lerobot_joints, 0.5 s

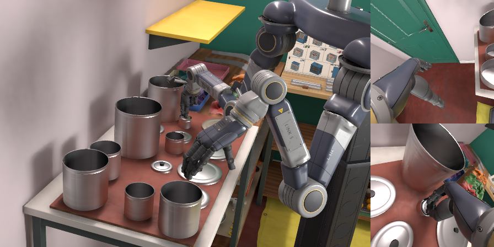R joints 60 20 19 76 -19 -66 25, 186 -671 72, 2 10 -100, -19 -98 -10, 10, tips 14 29 125, 24 52 125, 6 56 126, -10 43 56, -22 42 51. L joints 20 35 -20 121 12 -115 10, 459 202 338, 0 0 -100, -100 0 0, 96, tips 15 12 123, 21 -106 124, 4 -106 125, -13 -107 122, -28 -104 102. Torso joints 729. Base. Camera 896 1106 910, -34 -84 -42, -94 33 9
{"right_j1.pos": 60.5, "right_j2.pos": 20.5, "right_j3.pos": 18.5, "right_j4.pos": 75.9, "right_j5.pos": -18.9, "right_j6.pos": -66.3, "right_j7.pos": 24.9, "right_grip.pos": 11, "right_thumb_x.pos": 14.3, "right_thumb_y.pos": 29.0, "right_thumb_z.pos": 124.5, "right_index_x.pos": 23.7, "right_index_y.pos": 52.3, "right_index_z.pos": 125.4, "right_middle_x.pos": 6.0, "right_middle_y.pos": 56.0, "right_middle_z.pos": 125.5, "right_ring_x.pos": -9.9, "right_ring_y.pos": 43.0, "right_ring_z.pos": 56.0, "right_little_x.pos": -22.0, "right_little_y.pos": 42.2, "right_little_z.pos": 50.8, "left_j1.pos": 20.1, "left_j2.pos": 34.5, "left_j3.pos": -20.5, "left_j4.pos": 120.7, "left_j5.pos": 12.2, "left_j6.pos": -115.2, "left_j7.pos": 10.0, "left_grip.pos": 100, "left_thumb_x.pos": 15.0, "left_thumb_y.pos": 12.0, "left_thumb_z.pos": 123.1, "left_index_x.pos": 21.1, "left_index_y.pos": -105.7, "left_index_z.pos": 124.2, "left_middle_x.pos": 4.0, "left_middle_y.pos": -106.2, "left_middle_z.pos": 125.3, "left_ring_x.pos": -12.6, "left_ring_y.pos": -106.9, "left_ring_z.pos": 121.5, "left_little_x.pos": -28.2, "left_little_y.pos": -104.4, "left_little_z.pos": 102.2, "t1.pos": 729.0, "forward.pos": 0.0, "left.pos": 0.0, "turn_left.pos": 0.0}

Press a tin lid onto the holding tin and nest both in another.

{"right_j1.pos": 60.5, "right_j2.pos": 20.2, "right_j3.pos": 18.7, "right_j4.pos": 73.5, "right_j5.pos": -19.2, "right_j6.pos": -63.7, "right_j7.pos": 25.7, "right_grip.pos": 0, "right_thumb_x.pos": 15.5, "right_thumb_y.pos": 38.8, "right_thumb_z.pos": 122.3, "right_index_x.pos": 22.3, "right_index_y.pos": 47.4, "right_index_z.pos": 123.5, "right_middle_x.pos": 5.9, "right_middle_y.pos": 51.6, "right_middle_z.pos": 123.7, "right_ring_x.pos": -10.1, "right_ring_y.pos": 43.2, "right_ring_z.pos": 55.9, "right_little_x.pos": -21.7, "right_little_y.pos": 42.2, "right_little_z.pos": 50.7, "left_j1.pos": 20.0, "left_j2.pos": 34.6, "left_j3.pos": -20.6, "left_j4.pos": 120.7, "left_j5.pos": 12.2, "left_j6.pos": -115.2, "left_j7.pos": 10.1, "left_grip.pos": 100, "left_thumb_x.pos": 15.0, "left_thumb_y.pos": 12.0, "left_thumb_z.pos": 123.1, "left_index_x.pos": 21.1, "left_index_y.pos": -105.7, "left_index_z.pos": 124.2, "left_middle_x.pos": 4.0, "left_middle_y.pos": -106.2, "left_middle_z.pos": 125.3, "left_ring_x.pos": -12.6, "left_ring_y.pos": -106.9, "left_ring_z.pos": 121.5, "left_little_x.pos": -28.2, "left_little_y.pos": -104.4, "left_little_z.pos": 102.2, "t1.pos": 729.0, "forward.pos": -0.1, "left.pos": 0.0, "turn_left.pos": 0.0}
